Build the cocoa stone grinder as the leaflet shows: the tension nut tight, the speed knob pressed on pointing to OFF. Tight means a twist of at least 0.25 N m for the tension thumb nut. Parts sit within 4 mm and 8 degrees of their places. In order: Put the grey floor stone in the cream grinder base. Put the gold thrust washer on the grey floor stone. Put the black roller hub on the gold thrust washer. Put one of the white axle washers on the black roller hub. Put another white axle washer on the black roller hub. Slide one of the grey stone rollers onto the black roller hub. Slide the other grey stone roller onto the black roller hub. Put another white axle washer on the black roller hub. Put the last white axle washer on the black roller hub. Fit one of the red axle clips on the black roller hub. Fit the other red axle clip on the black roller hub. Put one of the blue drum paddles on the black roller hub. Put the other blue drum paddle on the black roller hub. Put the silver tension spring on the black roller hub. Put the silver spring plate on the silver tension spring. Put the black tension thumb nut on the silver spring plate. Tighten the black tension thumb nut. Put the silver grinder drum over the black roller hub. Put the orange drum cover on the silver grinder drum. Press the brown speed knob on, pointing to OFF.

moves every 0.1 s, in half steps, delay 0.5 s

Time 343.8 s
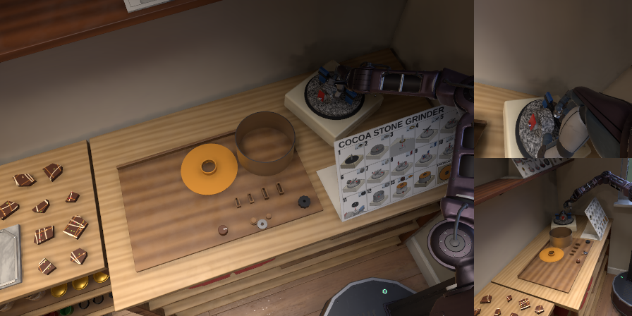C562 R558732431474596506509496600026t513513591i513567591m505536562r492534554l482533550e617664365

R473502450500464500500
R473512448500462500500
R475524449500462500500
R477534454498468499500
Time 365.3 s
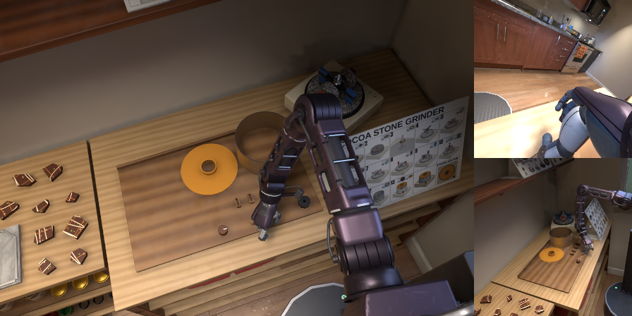C562 R507773332519597483442497418027t513512591i513566591m505537562r492534556l482533550e532671366

hold
hold
hold
hold
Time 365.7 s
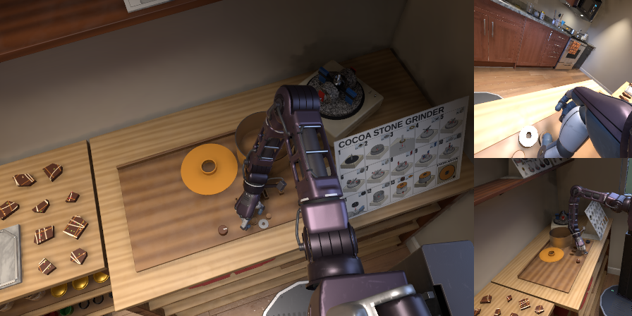C562 R494774340518597481437497422027t513512591i513566591m505537562r492534556l482533550e522670371

hold
R500498498
hold
hold
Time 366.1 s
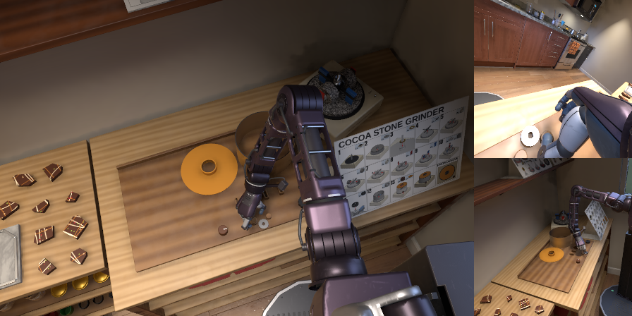C562 R495773340518597481437497422027t513512591i513566591m505537562r492534556l482533550e522670372

hold
R500500498500490500500
R503502497500478500500
R503504497500468500500
R503504497500464500500
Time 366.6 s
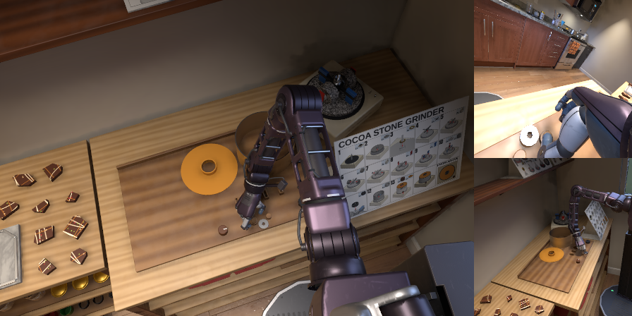C562 R495773340518597481437497422027t513512591i513566591m505537562r492534556l482533550e522670372

R503504497500462500500
R503504497500460500500
R503504497500460498500
R501502496502462499500
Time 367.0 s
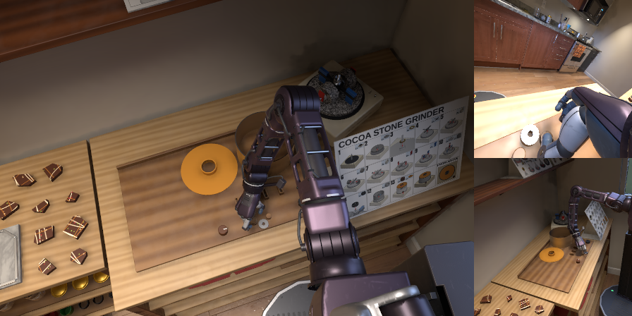C562 R495774339519597483445496416027t513512591i513566591m505537562r492534556l482533550e521671372

R501502496502462500500
R503504497500462500500
R504504499500468500500
R502502500500476500500
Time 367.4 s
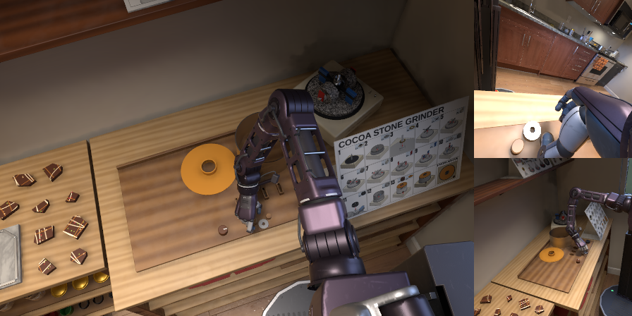C562 R496774339523597489470496405027t513512591i513566591m505537562r492534556l482533550e518674371

R500500498500486500500
hold
hold
R500500498
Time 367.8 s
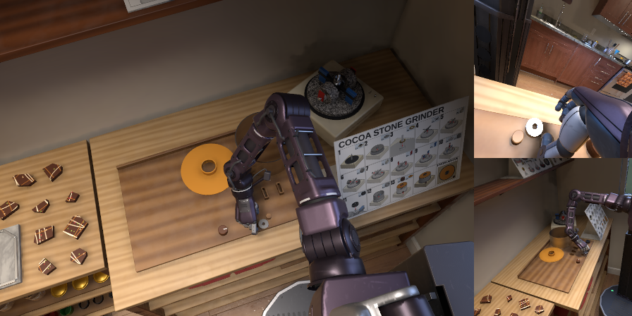C562 R496775339525597495494497400027t513512591i513566591m505537562r492534556l482533550e516677372

hold
R511512498
R525536498
R529550499
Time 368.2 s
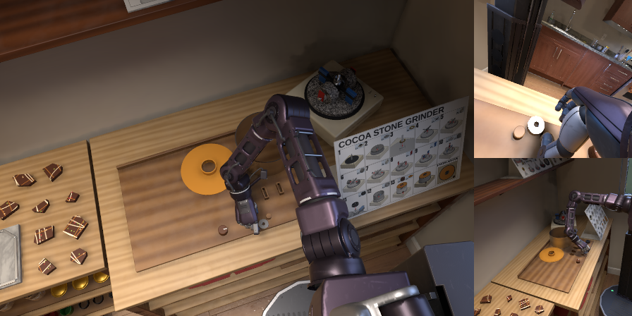C562 R496776339526597498505497400027t513512591i513566591m505537562r492534556l482533550e516680372

R516544500
R506530499
hold
hold
hold
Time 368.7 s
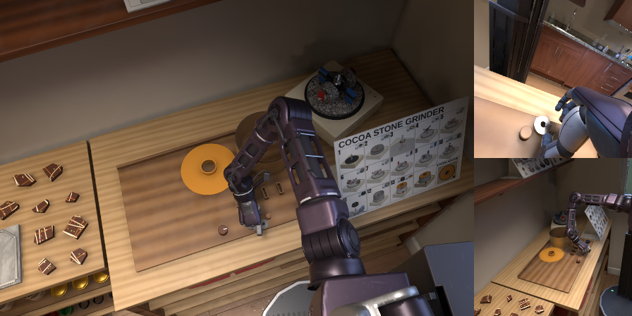C562 R499780339526596498505497400027t513512591i513566591m505537562r492534556l482533550e518683372

Rt500505500i501495500
hold
hold
Ri500495500
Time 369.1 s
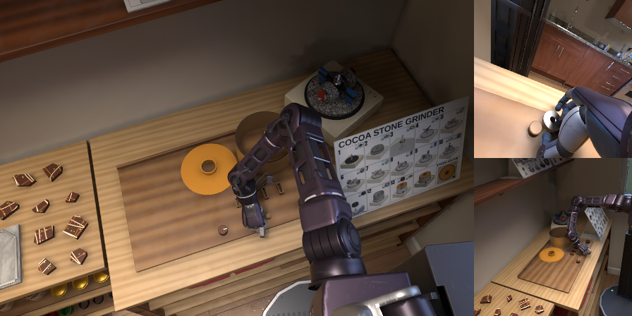C562 R501785340526597498505497400026t514513590i513566591m505537562r492534556l482533550e524692373

Ri500495500
Rt499502500i500495500
Rt498498501i500495500
Ri500495500
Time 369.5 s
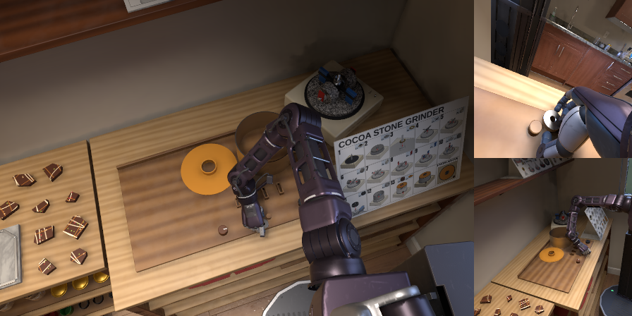C562 R500785340526597499505497400023t515514590i514562591m505537562r492534556l482533550e524692373

R501500496t499502500i500498499
R500498498t500506500i501497498m500500498r500500498l500500498
R500486498t500510499i501494497m500500497
R501470496498498500500i501493497r500500497
